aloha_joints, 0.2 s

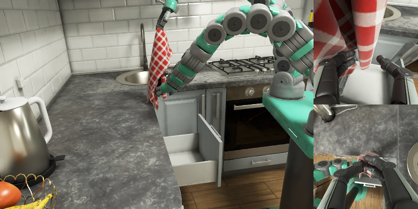R joints 42 6 -16 11 56 30 59, 705 -210 1240, 44 27 -86, 33 -93 -12, 0, tips 0 -6 145, 12 5 147, -12 3 147. L joints -20 15 6 24 -89 -13 134, 699 -194 902, 32 -80 -51, -93 -37 0, 50, tips 0 34 145, 12 -33 147, -12 -33 147. Camera 598 1085 1324, 11 -93 -36, -99 -9 -6
[-0.356, 0.262, 0.105, 0.422, -1.559, -0.229, 2.344, 0.40, 0.000, 0.034, 0.145, 0.012, -0.033, 0.147, -0.012, -0.033, 0.147, 0.738, 0.109, -0.287, 0.187, 0.981, 0.521, 1.038, 0.00, 0.000, -0.006, 0.145, 0.012, 0.005, 0.147, -0.012, 0.003, 0.147]

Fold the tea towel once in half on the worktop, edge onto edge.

[-0.287, 0.275, 0.054, 0.403, -1.628, -0.269, 2.418, 0.40, 0.000, 0.034, 0.145, 0.012, -0.032, 0.147, -0.012, -0.032, 0.146, 0.738, 0.109, -0.287, 0.187, 0.982, 0.521, 1.038, 0.00, 0.000, 0.010, 0.137, 0.012, -0.008, 0.141, -0.012, -0.009, 0.141]
